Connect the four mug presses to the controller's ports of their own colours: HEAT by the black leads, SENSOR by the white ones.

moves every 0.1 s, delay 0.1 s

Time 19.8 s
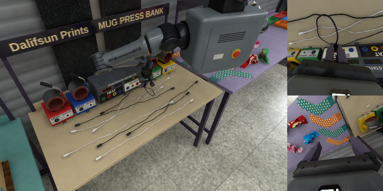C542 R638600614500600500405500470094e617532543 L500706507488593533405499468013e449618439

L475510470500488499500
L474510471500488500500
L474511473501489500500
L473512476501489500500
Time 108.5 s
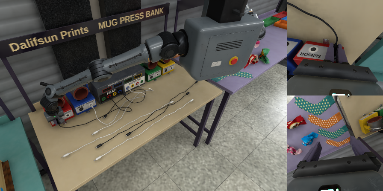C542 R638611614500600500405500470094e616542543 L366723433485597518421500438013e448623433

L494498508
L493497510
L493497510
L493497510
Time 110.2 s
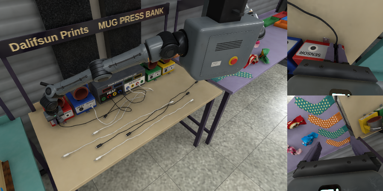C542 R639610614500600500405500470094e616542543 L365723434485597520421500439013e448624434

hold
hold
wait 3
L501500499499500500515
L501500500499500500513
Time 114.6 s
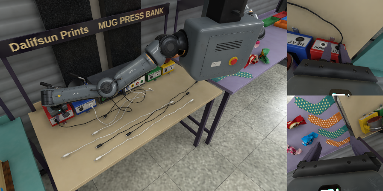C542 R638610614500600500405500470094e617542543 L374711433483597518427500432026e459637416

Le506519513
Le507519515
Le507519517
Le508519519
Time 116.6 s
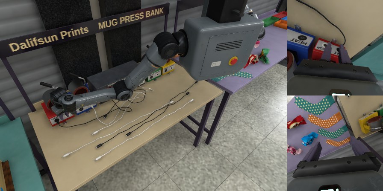C542 R638610614500600500405500470094e616542543 L380711434480597515440500420026e472662441

L519498506500483500500
L519498506500483500500
L518499506500483500500
L518499506500483499500
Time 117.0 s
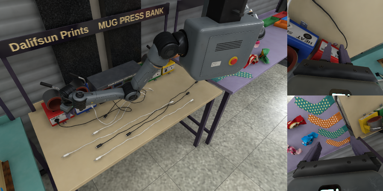C542 R638610614500600500405500470094e616542543 L388710437476597509463500407026e483670448

L518500505500483499500
L519501506500483500497
L520501506500483500500
L520500507500483500500
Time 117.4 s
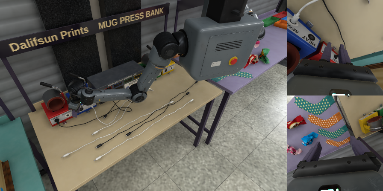C542 R638610614500600500405500470094e616542543 L396710439475597503489500401026e493676451

L519499506500484500500
L518500506500484500500
L518501505500483500500
L519501506500483500500
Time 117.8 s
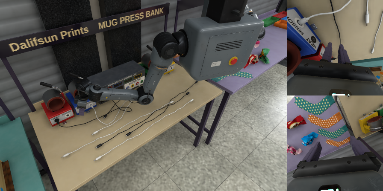C542 R638610614500600500405500470094e616542543 L405710442475597496515500401023e503679450

L519501507500483500500
L518501507500483500500
L518501507500483499500
L518501508500483499500
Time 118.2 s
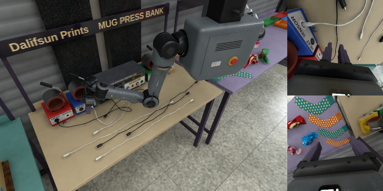C542 R638610614500600500405500470094e616542543 L413710445477597489541500409023e511682446

L518502509500483500500
L518503508500483500500
L518503508500483500500
L518504508500483500500
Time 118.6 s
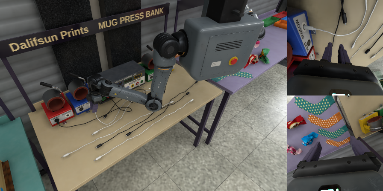C542 R638610614500600500405500470094e616542543 L422711448481597483563499423023e517682440

L519506508501483500500
L518509508501484500500
L518512509500484500500
L517515508500484500500
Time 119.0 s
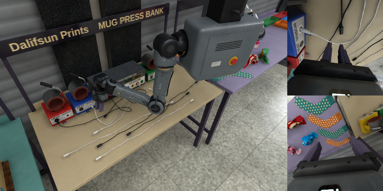C542 R638610614500600500405500470094e616542543 L430714452485597479581500442023e521682435

L515519506500485500500
L512520505500489499500
L508516503500493499500
L505511502500496500500
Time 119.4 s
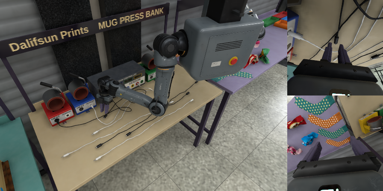C542 R638610614500600500405500470094e616542543 L436722455490597477591499459023e523681430

L502505501
hold
hold
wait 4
L497504497501500500496
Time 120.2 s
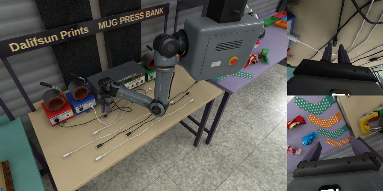C542 R638610614500600500405500470094e616542543 L437724455491597476592499461023e523681429

L495508493
L495509491
L496509491500500501506
L497509493
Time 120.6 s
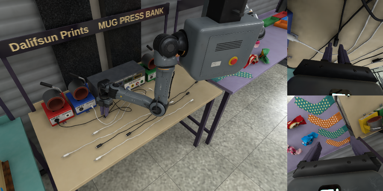C542 R638610614500600500405500470094e616542543 L435727452491597477592500461019e523681429

L499509496500500500500
L500507499
L500505502
L501502504
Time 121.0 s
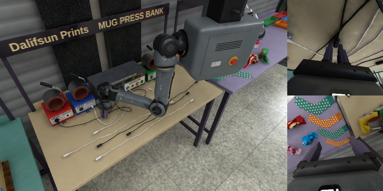C542 R638610614500600500405500470094e616542543 L435731450490597477592500461019e524681428

L503501507
L504502509
L504501508
L504501507
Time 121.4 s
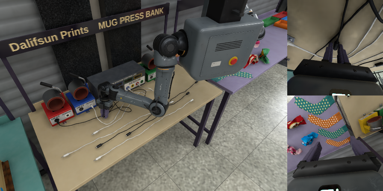C542 R638610614500600500405500470094e616542543 L435731453490597477592500461019e523681428

L504501506
hold
L501501501
hold
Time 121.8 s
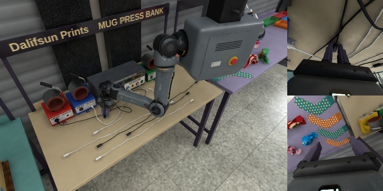C542 R638611614500600500405500470094e616542543 L436731455490597477592500461019e523681428

L501501501
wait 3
L501502500500500500481
hold
hold
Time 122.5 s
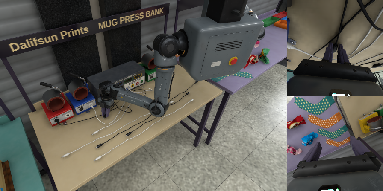C542 R638610614500600500405500470094e616542543 L436731455490597477592501461019e523681428

hold
L501502500
hold
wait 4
L501497500500502499500
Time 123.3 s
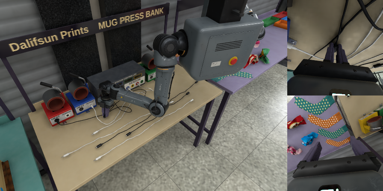C542 R638610614500600500405500470094e616542543 L436731455490597477592501461013e523681428

L501492499500504499500
L498485497500507500500
L496479496500510500500
L494477495500513500500
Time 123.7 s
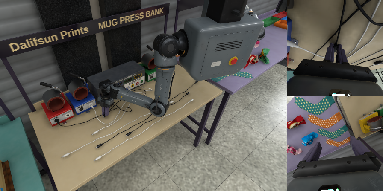C542 R638610614500600500405500470094e616542543 L436728455489597478589500455013e524681429

L493478496500516500500e503502512
L493481495499517500500
L492485495499518500500
L491490494500518500500
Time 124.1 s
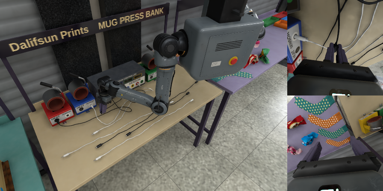C542 R638610614500600500405500470094e616542543 L433718453484597481577500436013e526682433

L490492494500517500500
L490494494500517500500
L490496494500517500500
L491499494500517500500
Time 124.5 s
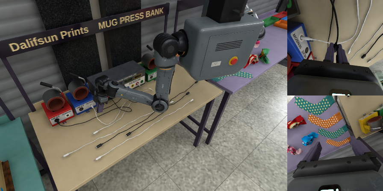C542 R638610614500600500405500470094e616542543 L429714450480597486556500417013e526683439

L491500494499518500500
L490501494499518500500
L490501494500517500500
L490501495500517500500
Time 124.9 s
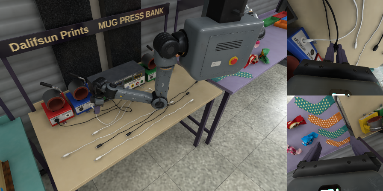C542 R638610614500600500405500470094e616542543 L425714447477597492532499405013e524683446

L490501495500518501500
L490501495500518500500
L491501496500517500500
L492502496500517500500
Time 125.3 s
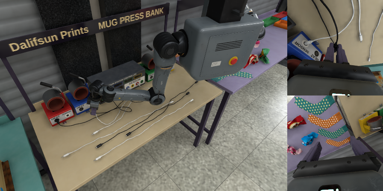C542 R638610614500600500405500470094e616542543 L420715445475597499505500400013e520682454

L492503496500517500500
L493503497500517500500
L493503498499518500500
L492504498499518500500
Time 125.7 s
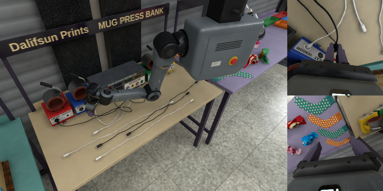C542 R638610614500600500405500470094e616542543 L417716444476597506478500402013e513681461

L492504499500517500500
L493504499500517500500
L493505500500518500500
L493506500500518500500
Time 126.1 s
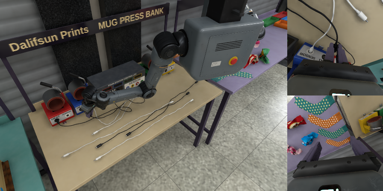C542 R638610614500600500405500470094e616542543 L413718443478597512452500412013e506679464

L493506501500517500500e480493501
L492507504500517499500
L489507509500516499500
L486507516500512500500
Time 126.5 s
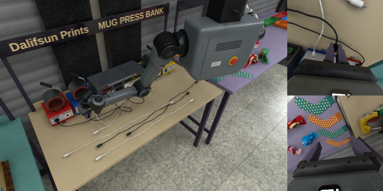C542 R638610614500600500405500470094e616542543 L410721444482597517430500429013e497676464

L484507521500508501500
L485505521
L487502518500501500500
L491500514
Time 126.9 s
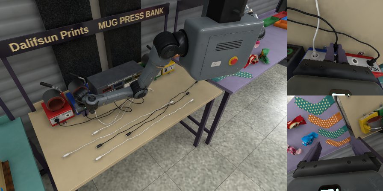C542 R638610614500600500405500470094e616542543 L403724453485597519421500438013e494675459

L494500508
L497500503
hold
hold
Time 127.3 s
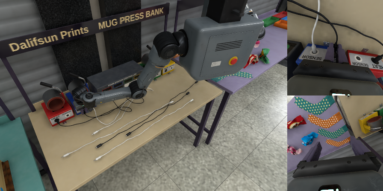C542 R638610614500600500405500470094e616542543 L401724457485597519421500439013e492675458

hold
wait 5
L498499500
L496498501
L496498502500500501500
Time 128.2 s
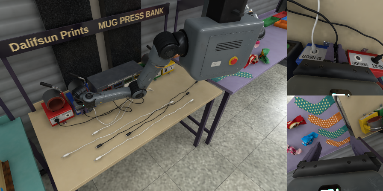C542 R638610614500600500405500470094e616542543 L400724457485597519421500439013e492675458

L498500502
L500501501
hold
hold
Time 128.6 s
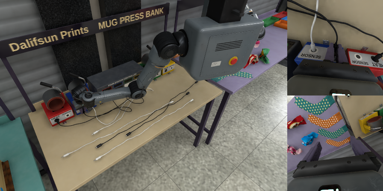C542 R638610614500600500405500470094e616542543 L399723457484597519421499439013e492674457

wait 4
L499499501
L499499502500500499500
L498500503
hold
L499500502
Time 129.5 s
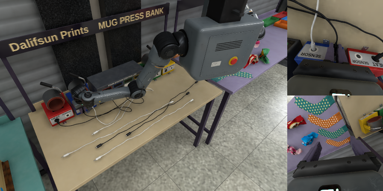C542 R638610614500600500405500470094e616542543 L399723458485597519421500438013e491674458

hold
hold
L499500502
L498499504
L497499505
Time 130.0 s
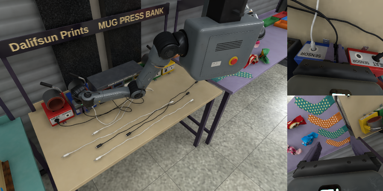C542 R638611614500600500405500470094e616542543 L398723458485597519421500438013e491674457

L497499505
L497499506
L496499506
L496498507
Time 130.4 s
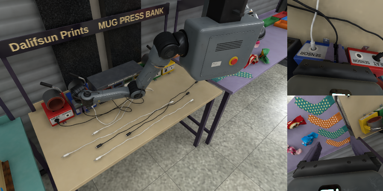C542 R638611614500600500405500470094e616542543 L398723459486597518421500438013e490674457

L495498508
L494498509
L494498510
L495498509
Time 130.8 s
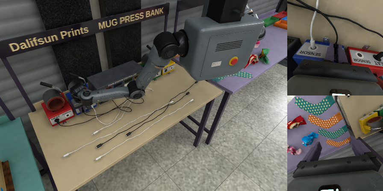C542 R639611614500600500405500470094e616542543 L397723460486597518421500438013e490674457

L494498509
hold
L494498509
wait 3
L495499507
L497499505
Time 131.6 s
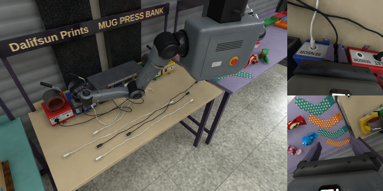C542 R639611614500600500405500470094e616542543 L397723460487598518421500438013e489673457

L498500503
L499500501
L501501500
L501501499
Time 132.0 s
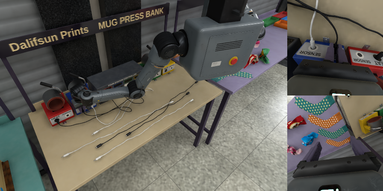C542 R639610614500600500405500470094e616542543 L397723460485597519421500439013e490674457

hold
hold
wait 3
L501500499500500500514
L501500499500500500513
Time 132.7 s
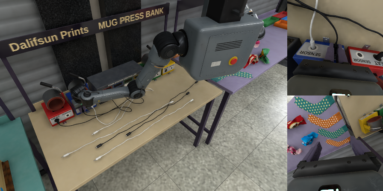C542 R638610614500600500405500470094e616542543 L397723460485597520421500439013e490674457

hold
hold
hold
hold
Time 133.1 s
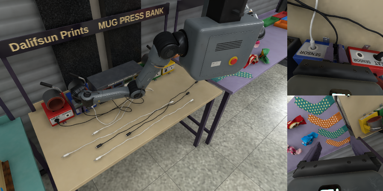C542 R638610614500600500405500470094e616542543 L397723459485597520421500439023e490674457

hold
hold
Le502501503
Le505502505
L500500501e507502506
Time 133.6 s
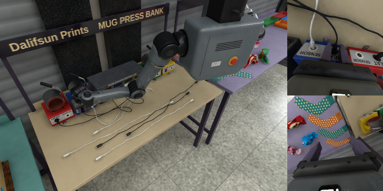C542 R638611614500600500405500470094e616542543 L397723459485597520421500439026e491674458

hold
Le506502504
hold
L500499500e505502504
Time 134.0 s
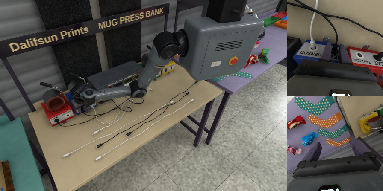C542 R638610614500600500405500470094e616542543 L397723459485597520421500439026e493675460

L501495498
L503491496
L506484492500497500500
L509478489500494500500
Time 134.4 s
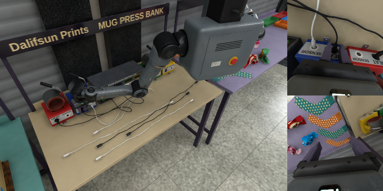C542 R638610614500600500405500470094e616542543 L398721459485597520421500439026e495675462

L512477486500489500500
L514480483500485499500
L514486483500483499500
L513491484500482500500
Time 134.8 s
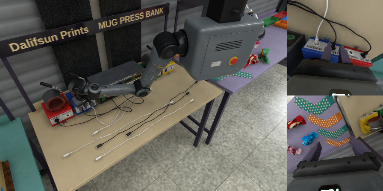C542 R638610614500600500405500470094e616542543 L403711452482597517432500427026e499676464

L512494486499482500500
L511496487499483500500
L510497487500483500500
L511499487500482500500
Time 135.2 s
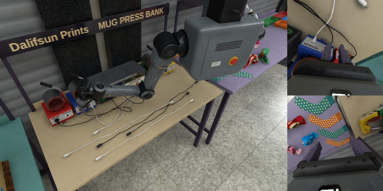C542 R638610614500600500405500470094e616542543 L408708446478597511454500411026e505679461

L511500488500482500500
L510500488500483500497
L509500487500483500500
L510500487500482500500
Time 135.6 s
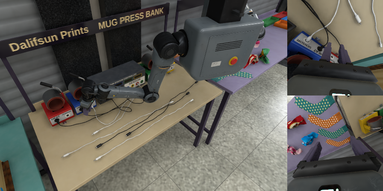C542 R638610614500600500405500470094e616542543 L413708440475597505480500402026e512681456

L510500487500482500500
L510502487500483500500
L510502488500483500500
L510503488500482500500
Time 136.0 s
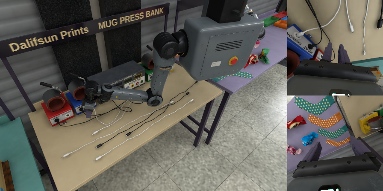C542 R638610614500600500405500470094e616542543 L418708434475597498508500400023e517683449

L510504488500482500500
L510505488500483500500
L509506488500483500500
L509508488500482500500
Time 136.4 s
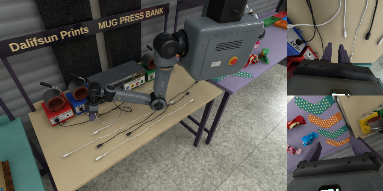C542 R638610614500600500405500470094e616542543 L422710429476597491535500406023e522683441

L509513487500482500500
L508519487500483499500
L506523490500487499500
L503524493500492500500
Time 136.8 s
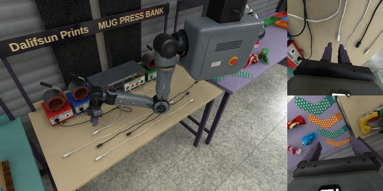C542 R638610614500600500405500470094e616542543 L426716423480597485559499419023e526682434

L502520496500496500500
L501513498
L500506499
hold
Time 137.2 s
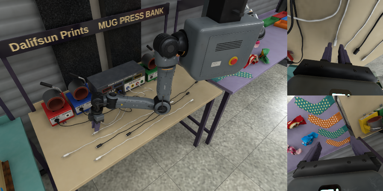C542 R638610614500600500405500470094e616542543 L427724421482597483565499424023e527682434

hold
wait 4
L500507501
L499513501500499501500
L499515502
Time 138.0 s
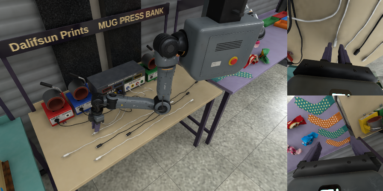C542 R638610614500600500405500470094e616542543 L427726421482597483565499424023e528682434

L500514501
L500509500
L500503500
hold
